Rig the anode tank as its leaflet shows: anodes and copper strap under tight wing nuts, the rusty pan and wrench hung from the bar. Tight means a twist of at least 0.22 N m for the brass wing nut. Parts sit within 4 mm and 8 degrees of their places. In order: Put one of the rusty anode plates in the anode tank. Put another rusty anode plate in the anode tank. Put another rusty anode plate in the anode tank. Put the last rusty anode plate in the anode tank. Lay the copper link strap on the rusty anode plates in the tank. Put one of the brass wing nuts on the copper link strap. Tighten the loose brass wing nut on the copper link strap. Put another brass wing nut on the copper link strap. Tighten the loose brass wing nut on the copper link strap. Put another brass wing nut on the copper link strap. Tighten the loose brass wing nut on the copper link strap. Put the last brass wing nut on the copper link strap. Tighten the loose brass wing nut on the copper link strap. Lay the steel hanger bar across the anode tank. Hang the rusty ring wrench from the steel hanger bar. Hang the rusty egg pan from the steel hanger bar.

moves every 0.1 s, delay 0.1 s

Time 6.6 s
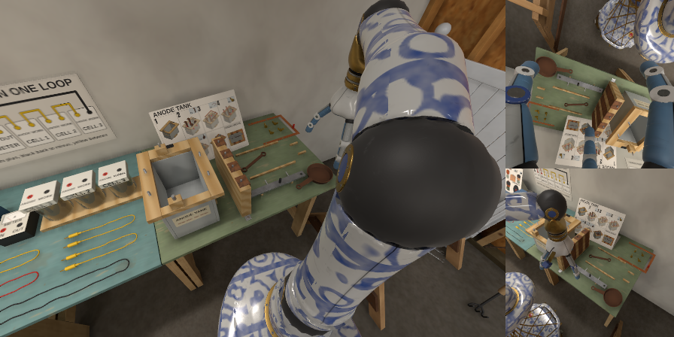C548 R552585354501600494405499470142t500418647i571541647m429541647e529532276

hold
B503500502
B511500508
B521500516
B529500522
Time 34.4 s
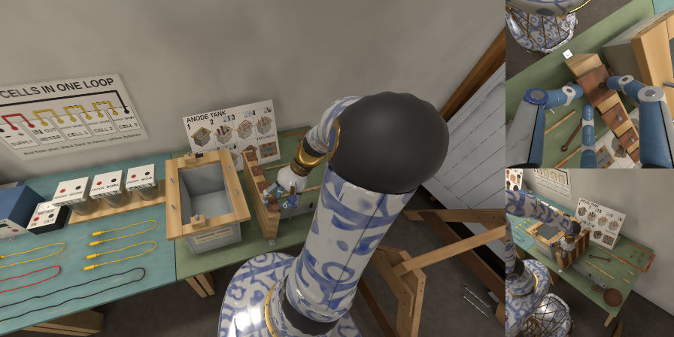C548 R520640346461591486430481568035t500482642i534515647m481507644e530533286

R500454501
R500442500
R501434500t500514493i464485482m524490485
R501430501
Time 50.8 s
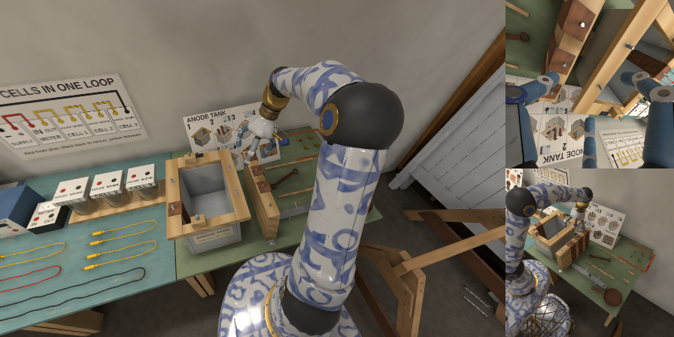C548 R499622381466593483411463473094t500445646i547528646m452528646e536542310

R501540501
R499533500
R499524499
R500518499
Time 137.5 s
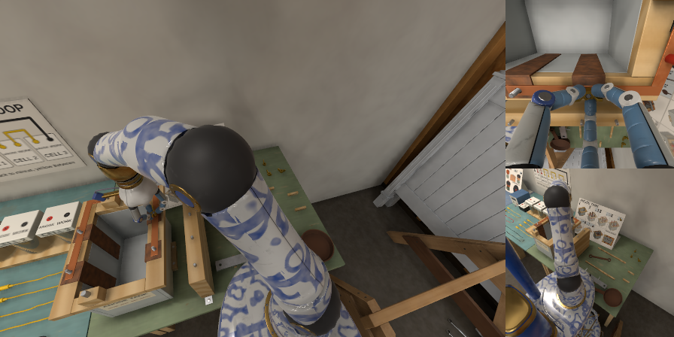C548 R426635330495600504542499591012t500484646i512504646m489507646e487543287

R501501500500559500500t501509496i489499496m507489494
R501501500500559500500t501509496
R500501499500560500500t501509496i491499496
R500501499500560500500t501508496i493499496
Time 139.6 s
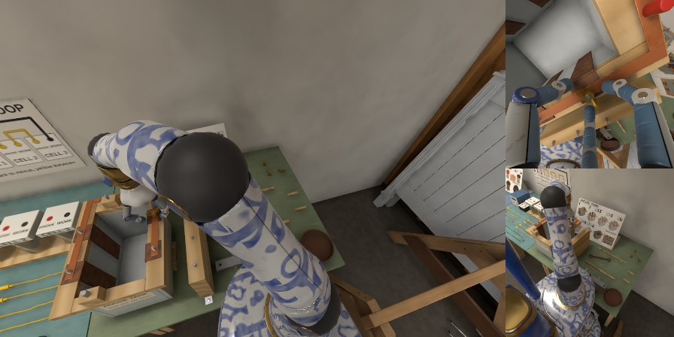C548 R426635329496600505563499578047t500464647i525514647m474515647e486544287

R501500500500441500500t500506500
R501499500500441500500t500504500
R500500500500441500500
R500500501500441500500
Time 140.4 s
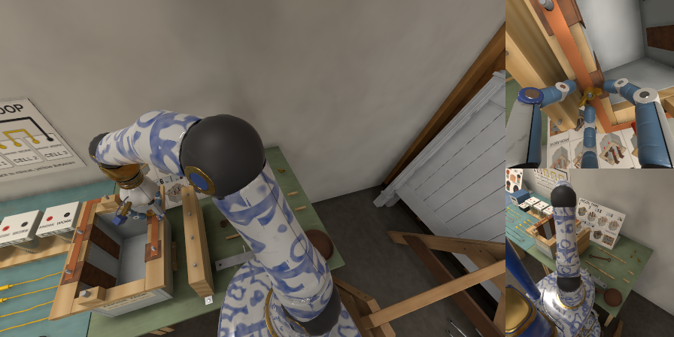C548 R425635332497600495407499538044t500470647i526515647m474515647e491543294

R500500500500440500500
R500500500500440500500
R500499500500441500500
R500499500500441500500
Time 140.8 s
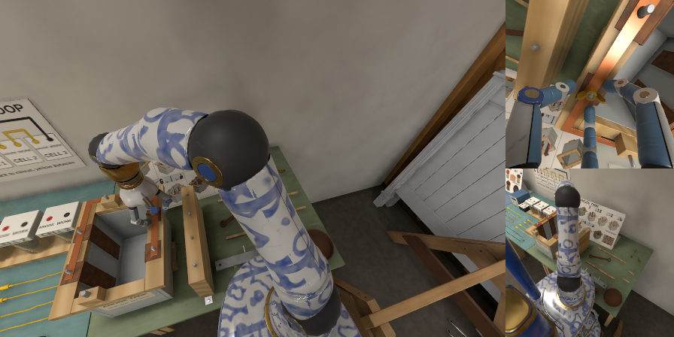C548 R423635331502600495412499453044t500470647i526515647m474515647e493544298

R500500500500441500500
R500500500500441500500
R500500500500441500500
R500500500500441500500
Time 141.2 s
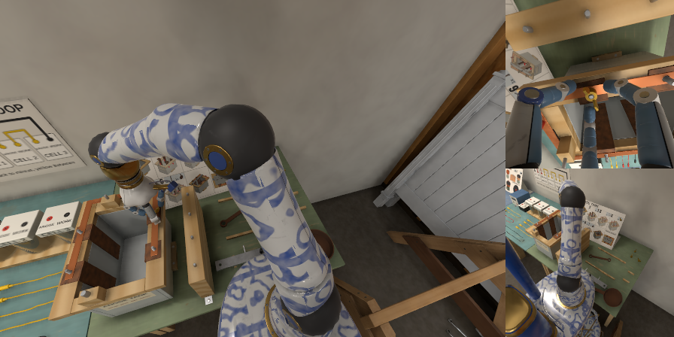C548 R422635330505600498480499402044t500470647i526515647m474515647e495544302

R500500500500441500500
R501500500500441500500
R501499500501445500500
R500499500500465500500
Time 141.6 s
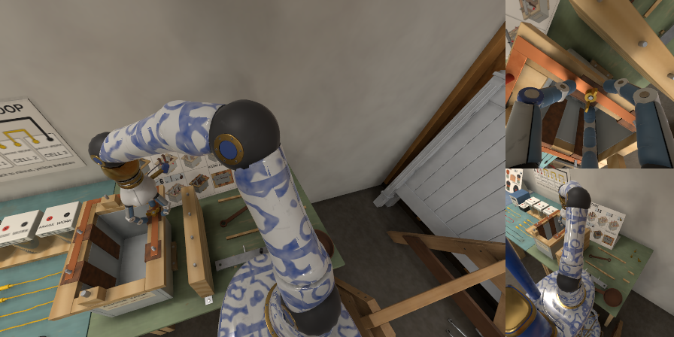C548 R423635328505600503560499420044t500470647i526515647m474515647e497546307

R500500500500487500500
hold
hold
R500499500500502500500t500503500i497498500m503498500
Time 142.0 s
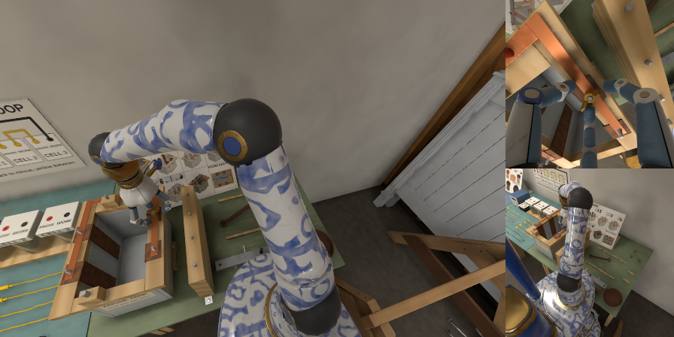C548 R424635328505600504569499428044t500470647i526515647m474515647e498546308

R500499500500504500500t500508500i492496500m508496500
R500499500500512500500t500512500i489494500m511494500
R500500500500523500500t500512500i489494500m511494500
R500500500500538500500t500503499i496497498m505497498
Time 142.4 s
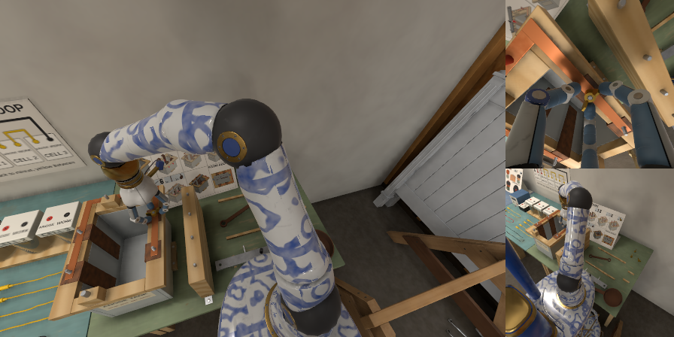C548 R423635328505600503555499416023t500481647i517510647m483511648e497545306

R500500499500551500500t500504498i493495496m508495496
R500500501500558500500t500509496i488493494m514490493
R500500501500559500500t500511496i488493495m514489493
R500500501500559500500t500508497i489494495
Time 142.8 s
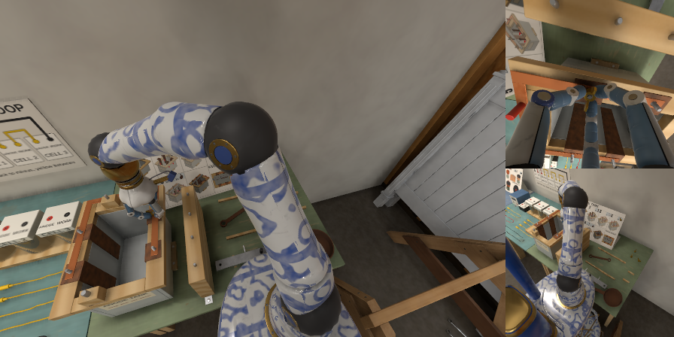C548 R423635329506600498489499401013t500486645i512507645m489510645e496545304

R500500502500559500500m508491494
R500500502500559500500m508491495
R500500502500560500500i489495494
R500500502500560500500
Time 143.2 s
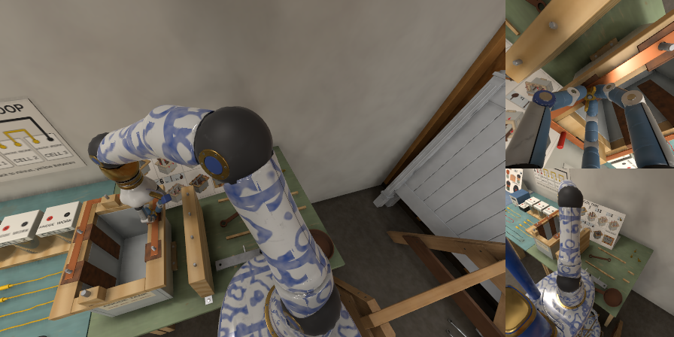C548 R423635331502600494412499453012t500486645i512506645m490510645e493544299

R500500502500559500500
R500500502500559500500
R500500502500559500500e493499488
R501500501500559500500
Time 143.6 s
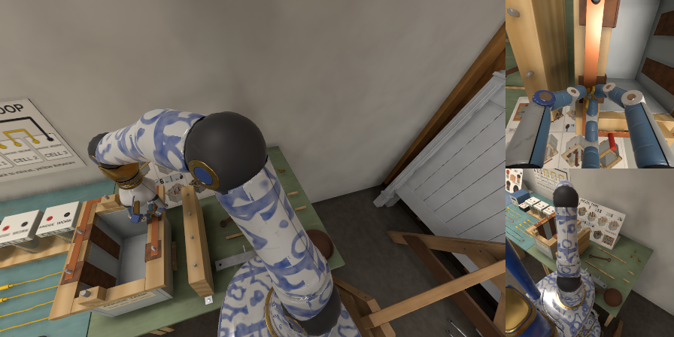C548 R424635332497600494407499537012t500486645i513505645m490510645e491543295

R501499501500559500500i488496494m506491495
R501499501500560500500
R501500501500559500500
R501500501500559500500
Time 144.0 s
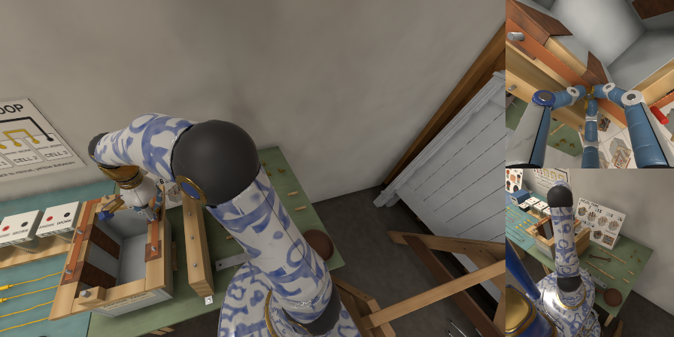C548 R426635331494600499468499595012t500485646i512505645m490509645e489543291

R501500501500559500500
R500500500500559500500
R500500500500559500500
R500500500500559500500
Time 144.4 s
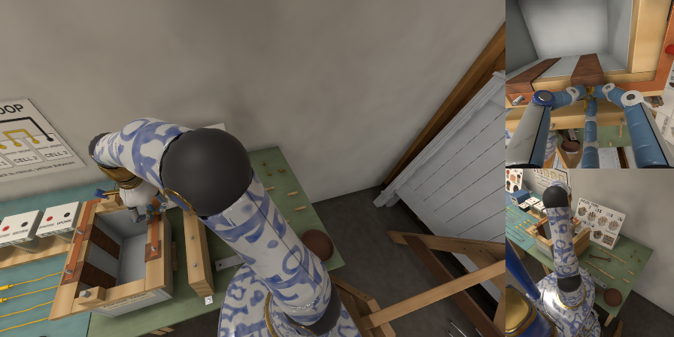C548 R426635329495600504552500585012t500485646i511505645m489509646e487544287

R500500500500559500500i490497495
R500500500500559500500
R500500500500559500500
R500500500500558500500
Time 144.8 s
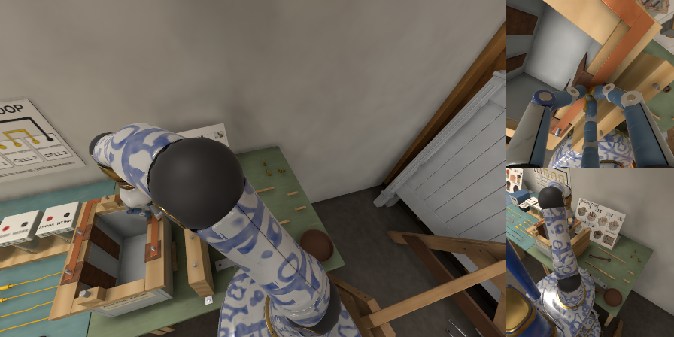C548 R426635328499600506599500515012t500486645i511506645m489509646e485544284

R499500500500554499500
R499500500500535499500i491495495m508491495
R499500500501513500500
hold
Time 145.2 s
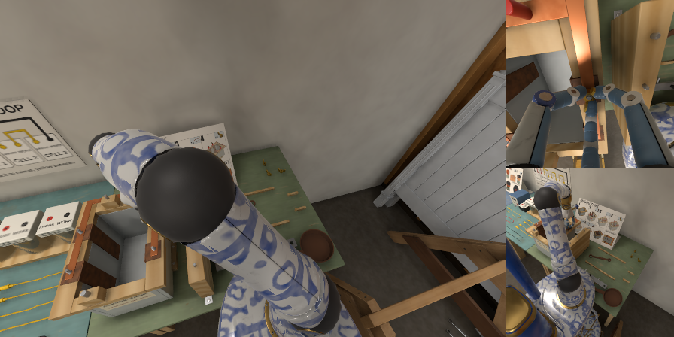C548 R425635328503600505593499464011t500486645i511506645m489509646e483545282

R499500500500500500500
hold
Rt500506497i493496496m506493496
R499500500500498500500t500502499i498499499m502497499
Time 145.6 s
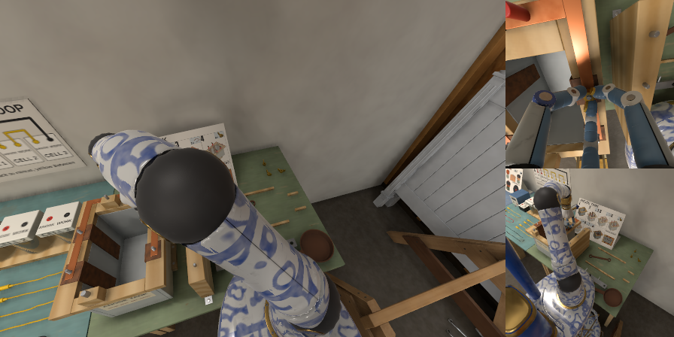C548 R424635328503600505593499463012t500486645i511506645m489509646e483545282

R499500500500496500500t500499500i501500500m499500500
R499500500500490500500t500498500i501500500m499500500
R500500500500481500500t500498500i501500500m498500500
R500500501500465500500t500498500i502500500m498501500
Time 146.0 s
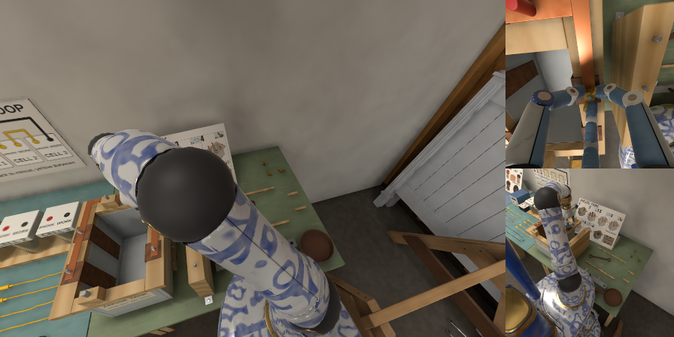C548 R425635328502600506597499477016t500484645i513508645m487510646e483545282

R500500501500450500500t500494500i506502500m494503500
R499500500500442500500t500488501i514505501m489505501
R499500500500440500500t500489501i517506501m489504501
R499500501500440500500t500492501i516505501
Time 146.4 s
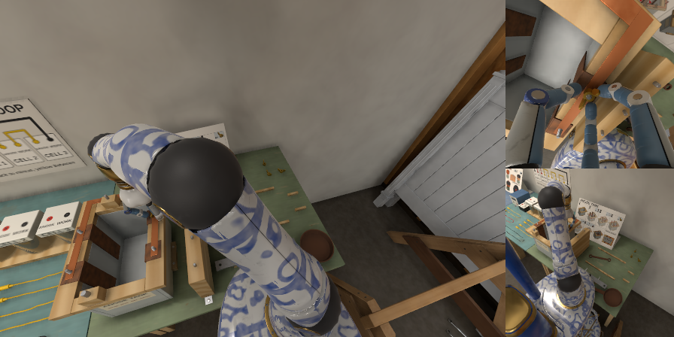C548 R426635329498600506584499554037t500474646i523513646m478514647e486544286

R500500501500441500500i507503500m496501500
R501499500500441500500i499500500
R501499500500441500500
R501499500499441500500
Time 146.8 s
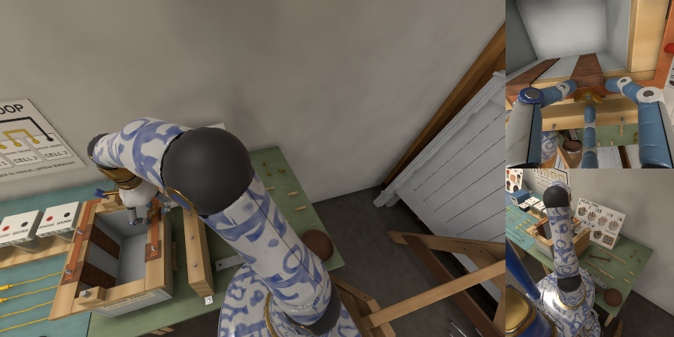C548 R426635330494600503513498599045t500470647i528516646m474515647e488543289

R500500500499441500500
R500500500500441500500e503500505
R501500500500440500500
R501500500500440500500
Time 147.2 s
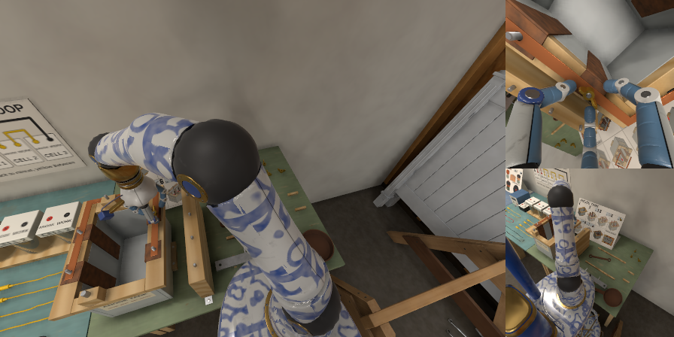C548 R425635332494600498440499580044t500470647i527515646m474515647e490543292

R500500501500441500500
R500500500500441499500
R500500500500441499500
R500500500500441500500
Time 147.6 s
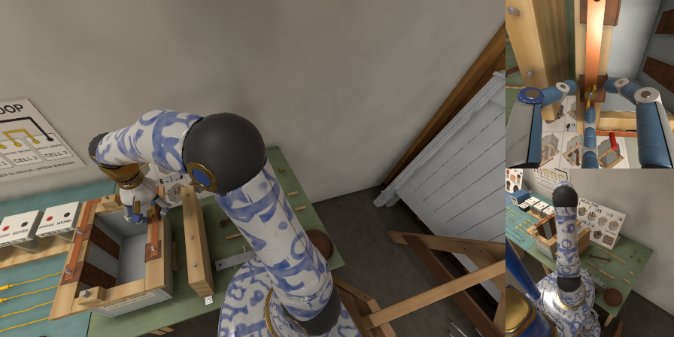C548 R424635332500600494400499495044t500470647i526515646m474515647e492544296

R500500500500441500500
R500500500500441500500
R500499500500441500500
R500499500500441500500
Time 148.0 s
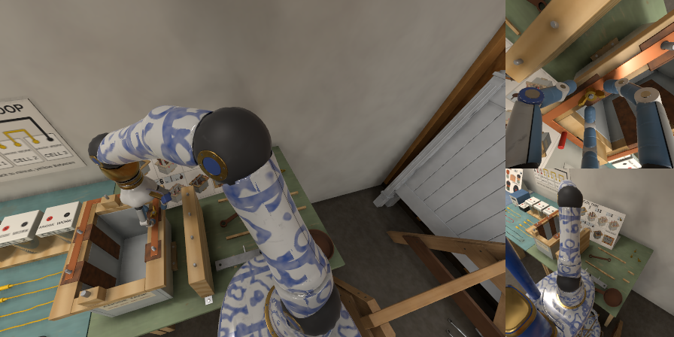C548 R422635330504600496440499420044t500470647i526515646m474515647e494544300

R500500500500441500500
R500500500500441500500
R500500500500441500500
R500500499500441500500
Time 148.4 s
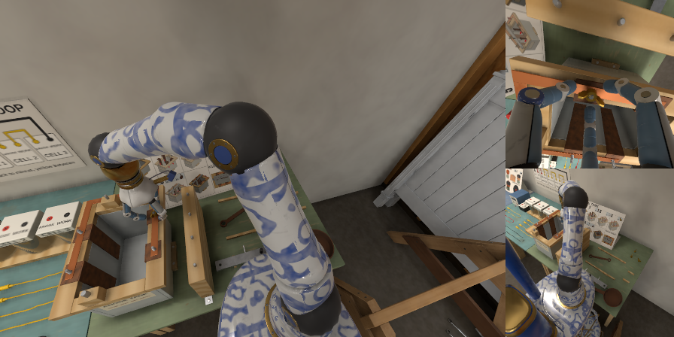C548 R423635329506600500512499401044t500470647i526515646m474515647e496545304

R500500499500444500500
R501500500500465500500
R501500500500487500500
R500500500
